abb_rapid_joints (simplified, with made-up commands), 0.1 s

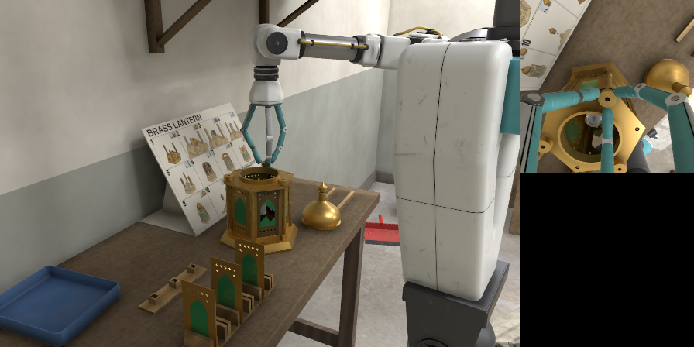R joints 92 62 -85 113 92 -95 -145, 545 -317 181, 0 1 -100, -96 -28 0, 24, tips 0 -18 199, 16 8 200, -16 10 199. Torso joints 349. Base. Camera -82 499 511, 59 -74 -33, -79 -62 -1
MoveAbsJ [92.5,61.7,-84.6,112.6,92.1,-95.0,-145.1], v10, fine, tool0;
g_MoveTo 23.6;
Set_thumb [0.0,-17.6,199.3];
Set_index [16.1,8.2,199.6];
Set_middle [-16.3,9.7,199.1];
Set_torso [349.3];
Set_base [0.0,0.0,0.0];

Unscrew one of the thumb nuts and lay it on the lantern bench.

MoveAbsJ [93.0,61.9,-84.9,112.9,92.2,-95.0,-107.8], v20, fine, tool0;
g_MoveTo 27.2;
Set_thumb [0.0,-18.5,199.3];
Set_index [17.5,8.8,199.6];
Set_middle [-17.2,9.9,199.1];
Set_base [-0.1,-0.1,0.0];
